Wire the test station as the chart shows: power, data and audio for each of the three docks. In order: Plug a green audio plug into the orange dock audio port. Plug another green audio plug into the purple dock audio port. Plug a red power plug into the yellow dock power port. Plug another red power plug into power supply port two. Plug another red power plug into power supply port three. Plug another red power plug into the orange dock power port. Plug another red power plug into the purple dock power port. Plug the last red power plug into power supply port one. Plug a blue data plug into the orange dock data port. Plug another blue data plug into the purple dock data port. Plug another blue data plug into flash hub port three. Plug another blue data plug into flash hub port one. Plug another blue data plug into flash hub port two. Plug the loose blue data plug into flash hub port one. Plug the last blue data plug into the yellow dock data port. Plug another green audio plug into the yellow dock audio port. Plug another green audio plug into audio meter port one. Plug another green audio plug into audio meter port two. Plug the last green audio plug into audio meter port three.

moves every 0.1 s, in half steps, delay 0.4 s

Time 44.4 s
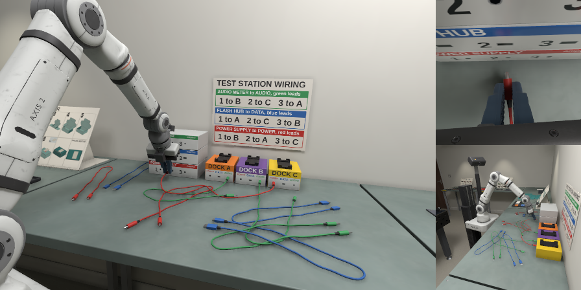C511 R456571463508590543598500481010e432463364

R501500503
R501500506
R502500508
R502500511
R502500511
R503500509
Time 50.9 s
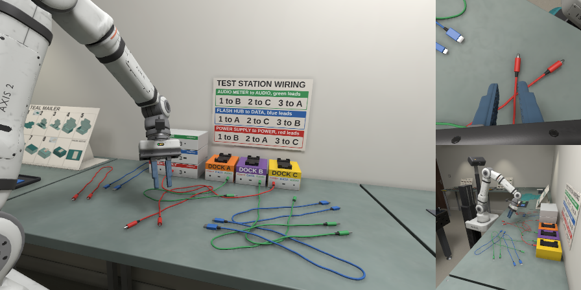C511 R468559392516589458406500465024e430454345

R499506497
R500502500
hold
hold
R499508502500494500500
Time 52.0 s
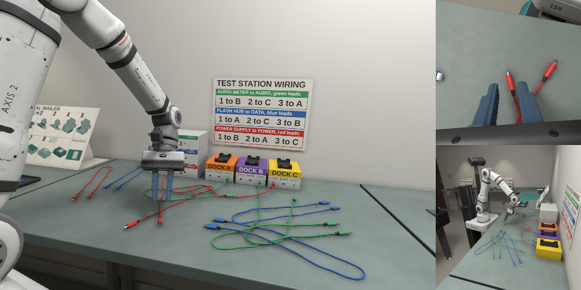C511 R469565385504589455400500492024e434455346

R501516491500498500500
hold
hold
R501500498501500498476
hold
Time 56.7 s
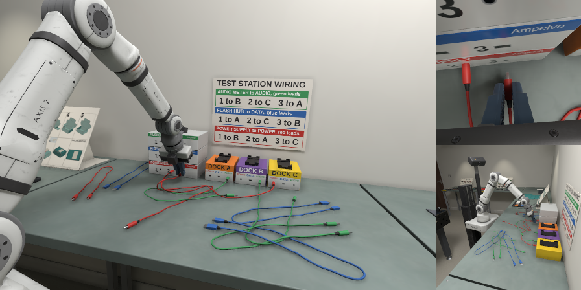C511 R470571461511589544597500476010e436464364

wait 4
R501500503
R503498507
R503498509
R503498509
R503498509
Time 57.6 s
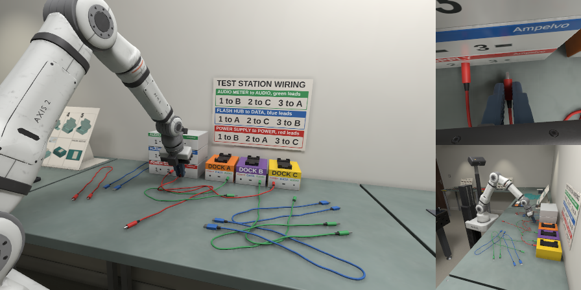C511 R470572461510589544597500477010e437464364

R502498508
R502500508
R502500508
R503498509
R502498508
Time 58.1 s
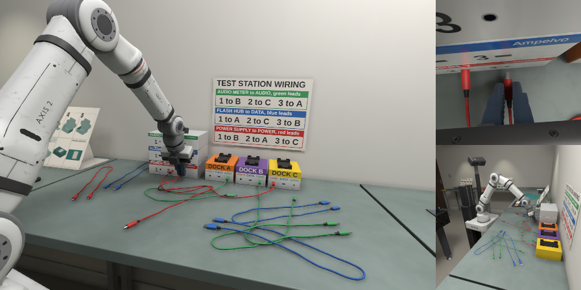C511 R470572463510589544597500477010e437465366

R503500509
R504500512
R504500515
R503500517
R504500519
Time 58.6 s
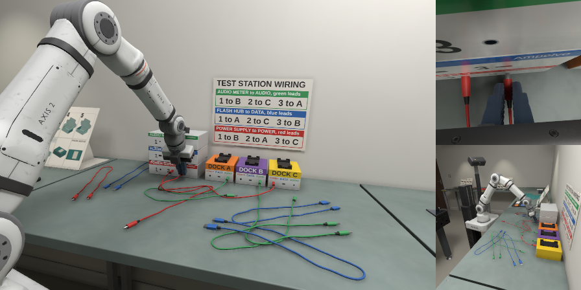C511 R471572465510589544597500477010e438466367

R505500521
R504500519
hold
R502498508
R499498504
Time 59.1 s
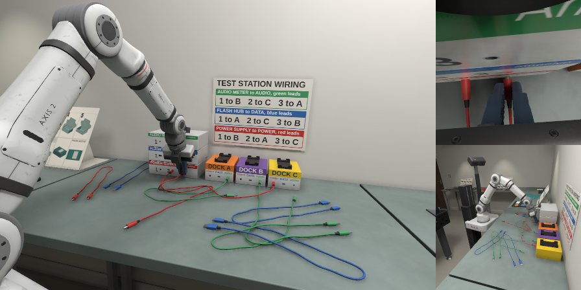C511 R471572466510590543597500477010e438467369

R500498500
R499498497
R498498496
hold
hold
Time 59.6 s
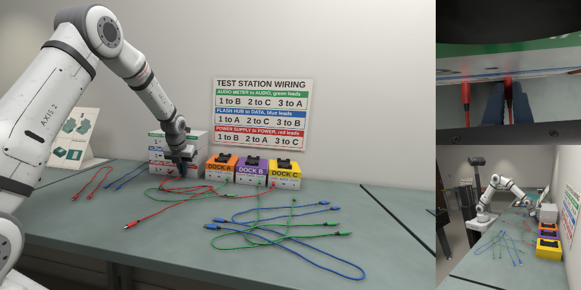C511 R471572467510590543597500477010e438467369

R498498499500500500500
hold
hold
hold
hold
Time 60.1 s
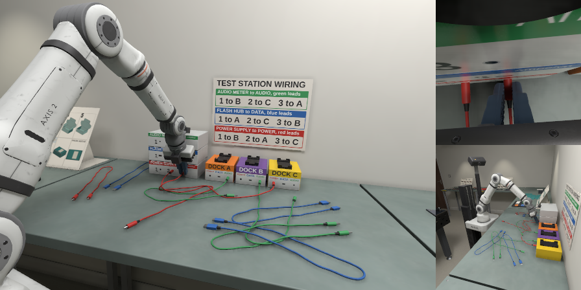C511 R471572467511589544597500477010e438467368

hold
hold
hold
R500500500500500500511
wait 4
R499494494
R497486491
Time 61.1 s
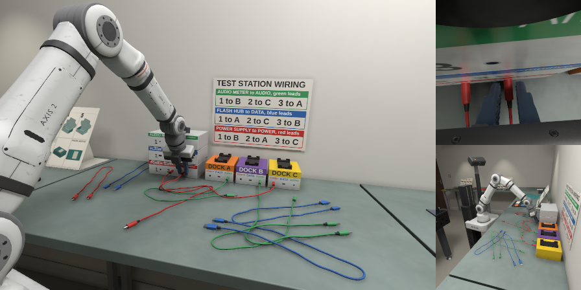C511 R471572467511589544597500477021e438467368

R495476482500496500500
R495468475500492500503
R493460464500484500500
R489460452499472502500
R488466443499460502500
R486472439500448500500
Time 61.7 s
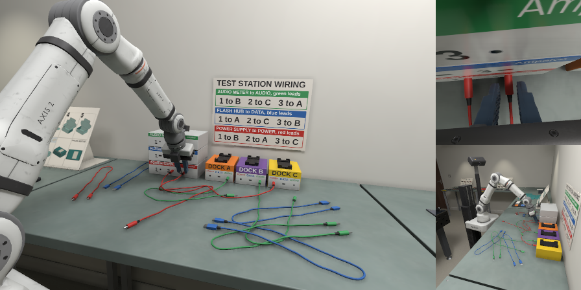C511 R471569465510589544598500478021e437465366

R485480437502442501500
R486486435502442501500
R487490433500442500500
R486490432498442499500
R486492432499442502500
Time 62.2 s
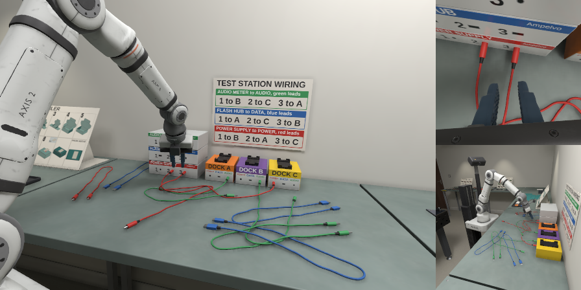C511 R468560451496589545600500508024e436458353

R486496432499440502500
R488498432500440500500
R487498431500442500500
R487500431498442499500
R488502432498442499500
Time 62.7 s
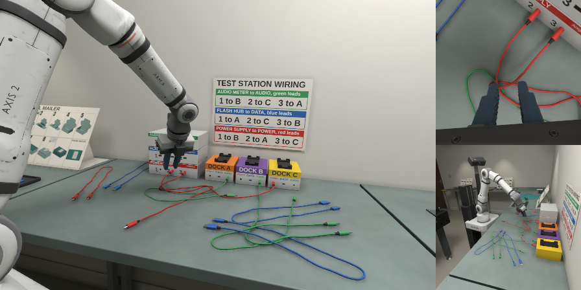C511 R464556433473589537581500559024e437455344

R488502432500442500500
R487502431500442500500
R487502431497442501500
R490504430497442501500
R490506430500442500500
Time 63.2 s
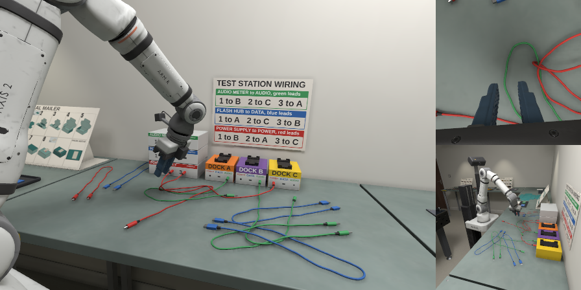C511 R460556414458589518538500593024e438454341

R490508430500442500500
R489510434498442499500
R491514438500444500500
R492516448500452500500
R495518461500462500500
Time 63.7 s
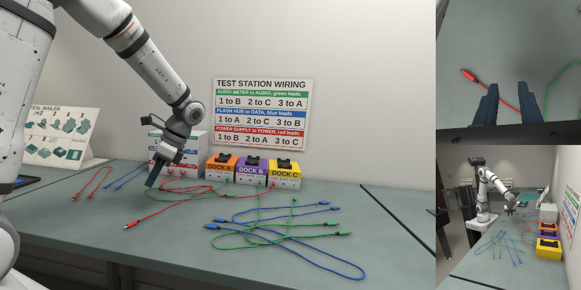C511 R457557395455589493484499599024e437453338

R499516477498474499500
R498514489498486499500
R499508497500494500500
hold
R500500500
